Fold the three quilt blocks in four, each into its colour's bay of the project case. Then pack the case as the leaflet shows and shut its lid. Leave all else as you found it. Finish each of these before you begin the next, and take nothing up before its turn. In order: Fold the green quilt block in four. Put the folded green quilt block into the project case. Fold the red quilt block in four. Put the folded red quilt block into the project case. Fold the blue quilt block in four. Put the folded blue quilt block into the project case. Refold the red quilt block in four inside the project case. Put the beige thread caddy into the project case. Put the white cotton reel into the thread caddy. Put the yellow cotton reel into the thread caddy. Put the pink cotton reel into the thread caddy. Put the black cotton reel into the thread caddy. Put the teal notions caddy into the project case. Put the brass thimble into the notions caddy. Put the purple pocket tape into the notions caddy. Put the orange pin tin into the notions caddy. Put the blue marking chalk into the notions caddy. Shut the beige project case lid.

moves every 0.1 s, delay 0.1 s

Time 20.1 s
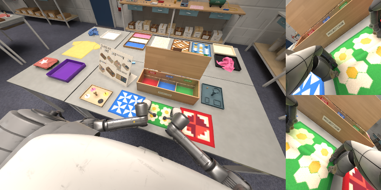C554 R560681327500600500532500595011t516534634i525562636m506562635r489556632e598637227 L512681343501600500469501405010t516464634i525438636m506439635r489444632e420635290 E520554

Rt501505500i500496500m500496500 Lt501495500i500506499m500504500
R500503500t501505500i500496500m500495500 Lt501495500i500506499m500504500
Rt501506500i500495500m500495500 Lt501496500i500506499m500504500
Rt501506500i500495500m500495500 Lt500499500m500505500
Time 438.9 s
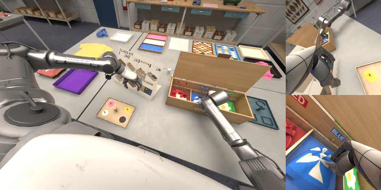C554 R628660350518598497546494588008t517538634i525563635m506561635r488558631e619621241 L483628357500600500400500509065t512489634i525409635m507409635r489408631e381552329 E520554

Rt501504500i500496500m500495500
Rt501504500i500495500m500495500r500496500
Rt501504500i500495500m500494500
Rt501505500i500494500
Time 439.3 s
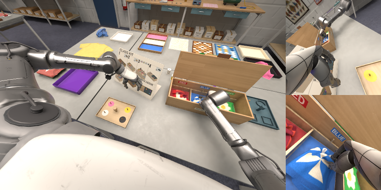C554 R628660350518598497546494588000t517541635i525558636m507556636r488552631e619621241 L483628357500600500400500509065t512489634i525409635m507409635r489408631e381552329 E520554

Ri500494499
Rt501507498m500495498
Rt502517494i498491496m499492496
Rt503525490i496487494m499490494
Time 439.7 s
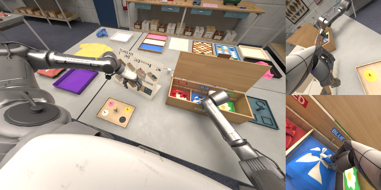C554 R628660350518598497546494588000t517541636i526555636m507555638r488551631e619621241 L483628357500600500400500509065t512489634i525409635m507409635r489408631e381552329 E520554

Rt503528489i496486494m499489494
Rt503528489
Rt503527489
Rt503527489
Rt503527489
Rt503527489
R499494499501499501500t503527489
R497488499501498502500t503527489
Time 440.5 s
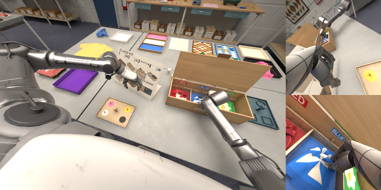C554 R628660350518598497546494588000t517542635i525555636m507555637r488551631e619621241 L483628357500600500400500509065t512489634i525409635m507409635r489408631e381552329 E520554

R497483498501498503500t503527489
R496480499502497503500t503527489e509492500
R496478499502497503500t503527489
R496478499501497503500t503527489
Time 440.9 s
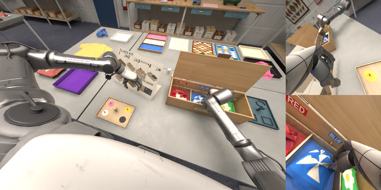C554 R626654350515599499543494590000t517542635i525555636m507555637r488551631e621619240 L483628357500600500400500509065t512489634i525409635m507409635r489408631e381552328 E520554

R497482499501497503500t503527489
R497487499t503527489
R498493499t503527489
R499497499500500501500t503527489
